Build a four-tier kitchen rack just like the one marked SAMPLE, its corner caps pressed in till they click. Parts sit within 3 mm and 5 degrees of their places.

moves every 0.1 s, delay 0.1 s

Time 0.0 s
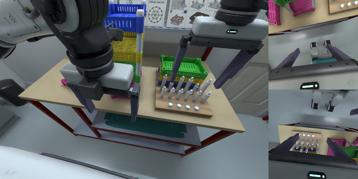C548 R546554307500600500402500522128e603500260 L479568286500600500598500478128e409519308 E512548

hold
B500500502
B499500506
B498500513
B496500520
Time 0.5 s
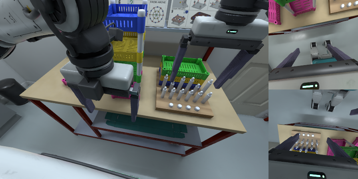C548 R545554307500600500402500522128e603500259 L479568286500600500598500478128e410519309 E512548

R499500500 B495500526
B494500532
B494500539
L499500500 B493500545
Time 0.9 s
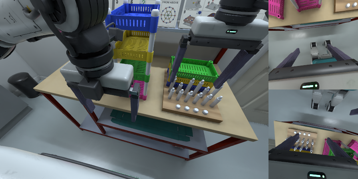C548 R545554307500600500402500522128e602500260 L479568286500600500598500478128e409519308 E512548

B492499550
B490499554
R500500500 B489499559
B489500564
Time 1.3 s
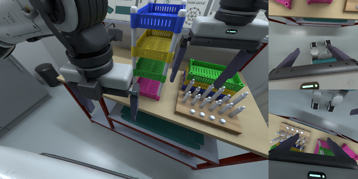C548 R545554307500600500402500522128e604500258 L479568286500600500598500478128e411519310 E512548

B489500568
B488499572
B487499575
B487499578
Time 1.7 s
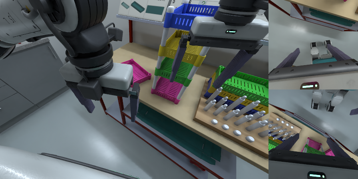C548 R545555307500600500402500522128e602500260 L479568286500600500598500478128e409519308 E512548

R499499500 B486499580
B486499582
B486499583
B486499583
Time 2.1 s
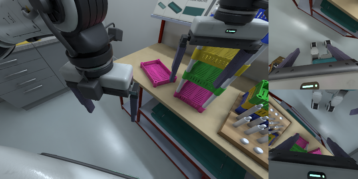C548 R545554307500600500402500522128e602500260 L479568286500600500598500478128e409519308 E512548

B485499583
B485499583
B486499583
B487499582
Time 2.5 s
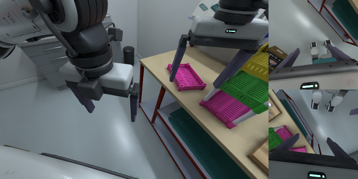C548 R545554307500600500402500522128e602500260 L479568286500600500598500478128e409519308 E512548

L500500500 B487499580
B487499577
B487499574
B487499571
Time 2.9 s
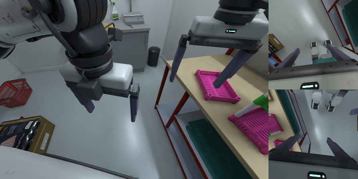C548 R545554307500600500402500522128e604500258 L479568286500600500598500478128e412519311 E512548

B488499567
B489499563
B490499558
R501501500 B491500554
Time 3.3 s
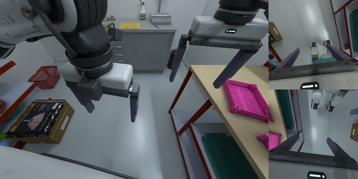C548 R545554307500600500402500522128e602500260 L479568286500600500598500478128e409519308 E512548

B492500549
B493500543
B494500537
L501500500 B495500531
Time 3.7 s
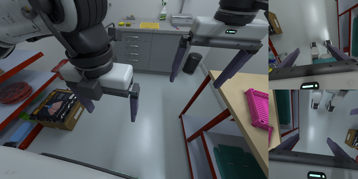C548 R545555307500600500402500522128e602500260 L479568286500600500598500478128e409519308 E512548

B496500524
B497500518
R501500499 L501500500 B498500512
hold
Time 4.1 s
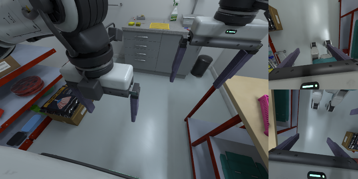C548 R545555307500600500402500522128e603500260 L479568286500600500598500478128e409519308 E512548

B503500501
B510500500
B519500500
B528500501
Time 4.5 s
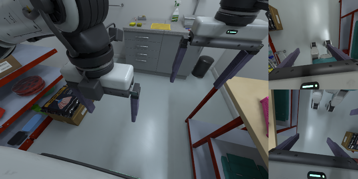C548 R545554307500600500402500522128e603500260 L479568286500600500598500478128e409519308 E512548

B536500501
B543500501
B549500501
B555500501
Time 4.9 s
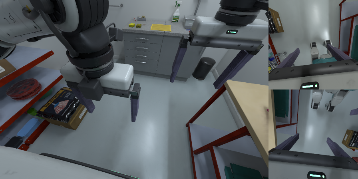C548 R545554307500600500402500522128e603500260 L479568286500600500598500478128e409519308 E512548

B560500501
B564500501
B567500502
B568500502
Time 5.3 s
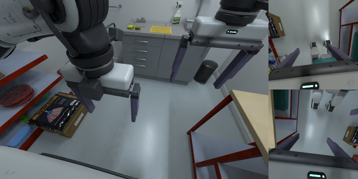C548 R545554307500600500402500522128e602500256 L479568286500600500598500478128e408519304 E512548

B569500501
B569500501
B567500501
B564500501
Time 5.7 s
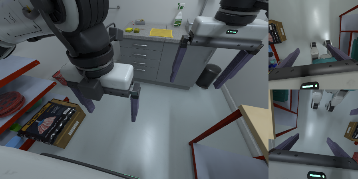C548 R545555307500600500402500522128e603500259 L479568286500600500598500478128e409519308 E512548

B561500501
B557500502
B551500502
B544500501
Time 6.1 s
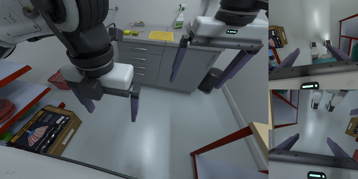C548 R545555307500600500402500522128e603500259 L479568286500600500598500478128e409519307 E512548

R500499499 B537500500
B529500500
B521500501
B513500501
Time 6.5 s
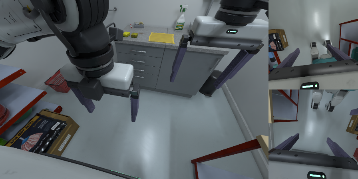C548 R545555307500600500402500522128e602500259 L479568286500600500598500478128e409519307 E512548

B505500499
B499500494
B496500486
B495500476
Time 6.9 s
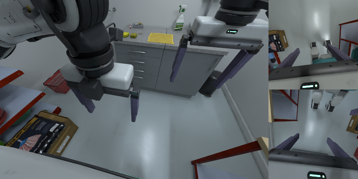C548 R546554307500600500402500522128e602500261 L479568286500600500598500478128e409519307 E512548

R501500500 B493500466
B492501457
B490501449
R500500499 L501500500 B488501442
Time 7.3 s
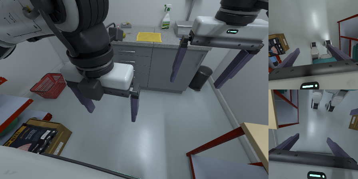C548 R546554307500600500402500522128e603500260 L479568286500600500598500478128e409519308 E512548

B486501436
R501500499 B485501430
B484501426
B484501423
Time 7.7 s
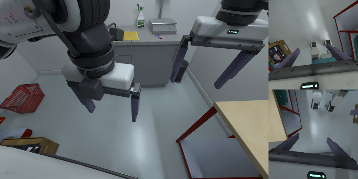C548 R546554306500600500402500522128e603500259 L479568286500600500598500478128e410519308 E512548

B484501421
B483501420
B483501421
B484501422
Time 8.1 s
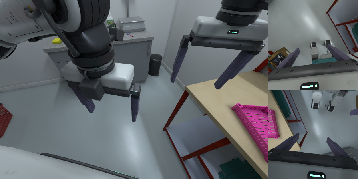C548 R546555306500600500402500522128e603500259 L479568286500600500598500478128e409519308 E512548

B484501425
B485501429
B486501434
B487501440
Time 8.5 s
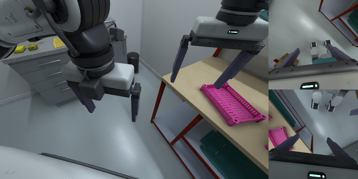C548 R546554306500600500402500522128e602500263 L479568286500600500598500478128e407519307 E512548

B489501448
B491500456
R499500501 B492500464
B494500473
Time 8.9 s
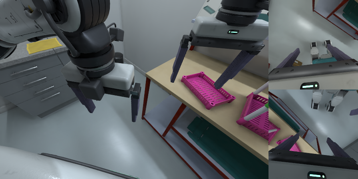C548 R546554307500600500402500522128e603500259 L479568286500600500598500478128e410519308 E512548

L499500500 B496500482
R499500501 B499500492
hold
L499500500
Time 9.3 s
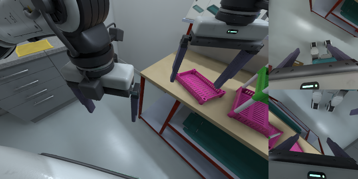C548 R546554307500600500402500522128e603500259 L479568286500600500598500478128e409519308 E512548

hold
hold
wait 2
E495499
E477494
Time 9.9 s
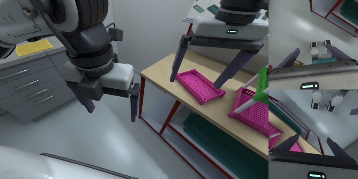C548 R546554307500600500402500522128e603500260 L479568286500600500598500478128e409519308 E512548

E447485
E413475
E384467
E365462
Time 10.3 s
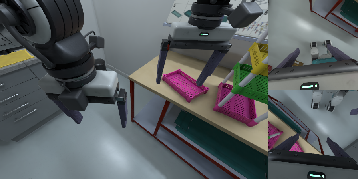C544 R525556316500600500400500497128e591502284 L465569279500600500600500503128e392520283 E498544

E357460
E363462
E382467
E411475
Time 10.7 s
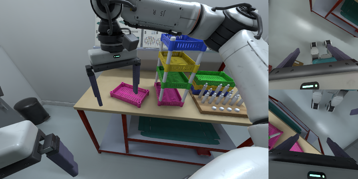C533 R463561312500600500423500436128e536506329 L439574247500600500577500564128e379525205 E460533

E447485
hold
hold
hold
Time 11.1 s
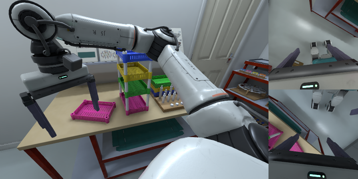C530 R448562305500600500436500423128e516508334 L436575236500600500564500577128e385526184 E450530

hold
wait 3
R499500501500502500500
R496502503499506501500
R491504505498512501500
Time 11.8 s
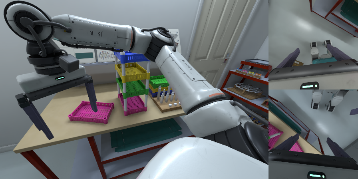C530 R447562305500600500434500425128e516508334 L436575235500600500564500577128e385526183 E449530

R487506508497518502500
R483508512496524503500
R480510516495530503500
R478512520494535502500
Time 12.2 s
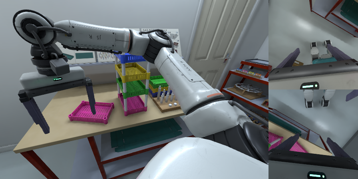C530 R441565309496600495414494449128e514510335 L436575235500600500564500577128e385526183 E449530

R476514524494539502500
R475516528494543503500
R476519533494545503500
R477520537494547502500
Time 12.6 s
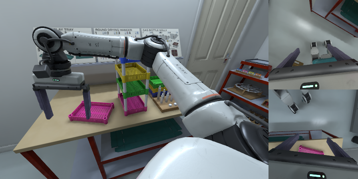C530 R429573322487599490402489517128e513515336 L436575235500600500564500577128e385526183 E449530

R479521540493547502500
R482522542494547502500
R487523543494546502500
R490522542495543502500
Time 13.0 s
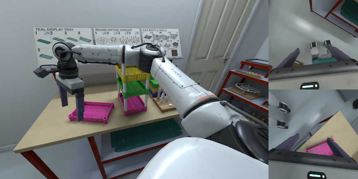C530 R422581338480598492432492573128e511520337 L436575235500600500564500577128e385526183 E449530

R493521542496540502500
R495518538496536502500
R498516533497531502500
R500513528498525502500
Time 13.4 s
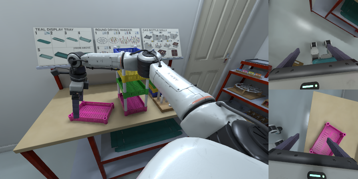C530 R420590355475597498484498599128e510525338 L436575235500600500564500577128e385526183 E449530

R501511522498519502500
R501508516499513501500
R500504509500507501500
hold
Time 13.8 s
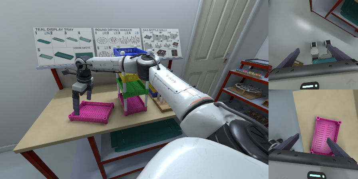C530 R420594364473596503510500599128e510527338 L436575235500600500564500577128e385526183 E449530

R500500500500501500500
hold
hold
R500509500500499500460
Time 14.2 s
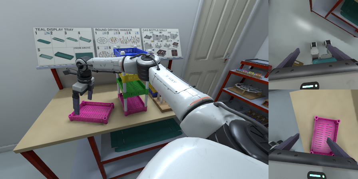C530 R420594365473596503512500599128e510527338 L436575235500600500564500577128e385526183 E449530

R500520500500499500460
R500529501500500500460
R501531502
R501527501501500500460
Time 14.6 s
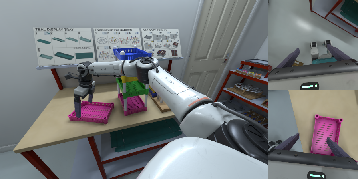C530 R420604365473596503511500599107e509532339 L436575235500600500564500577128e385526183 E449530

R501520501501500500460
R501511500500500500460
R500504500500500500473
hold
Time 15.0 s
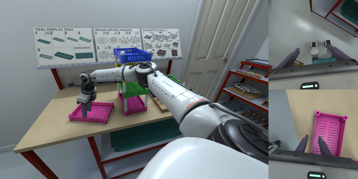C530 R420611365473596503511500599030e509535339 L436575235500600500564500577128e385526183 E449530

hold
hold
hold
R498511500
R495523501
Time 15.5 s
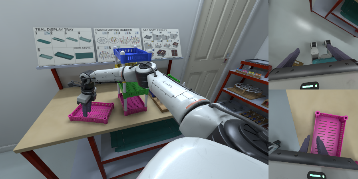C530 R420613365473596503511500599030e508535339 L436575235500600500564500577128e385526184 E449530

R494528501
R493526502500500501500
R494522502
R495518501
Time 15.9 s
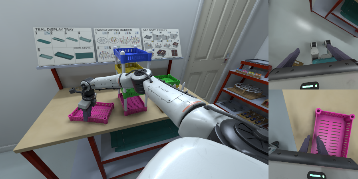C530 R417624366473596503511500599030e504542337 L436575235500600500564500577128e385526183 E449530

R497510500
hold
hold
R500500500500501500470
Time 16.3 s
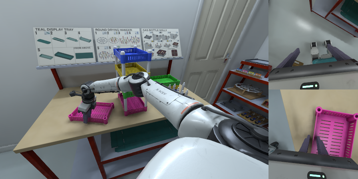C530 R417627366472596503511500599030e503544337 L436575235500600500564500577128e385526183 E449530

hold
hold
hold
hold
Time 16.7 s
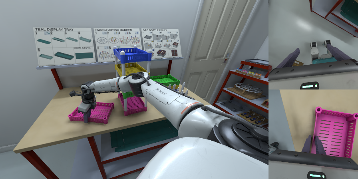C530 R417627366472596503512500599002e503544337 L436575235500600500564500577128e385526183 E449530

hold
R500499500500499500500
R501496500500498500500
R503492499500497500500
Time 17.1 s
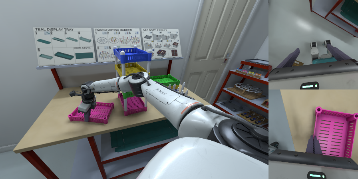C530 R417626366472596502510500599002e503544337 L436575235500600500564500577128e385526183 E449530

R505493497500493500500
R507497496500489500500
R509499496501487500500
R510500495501486500500
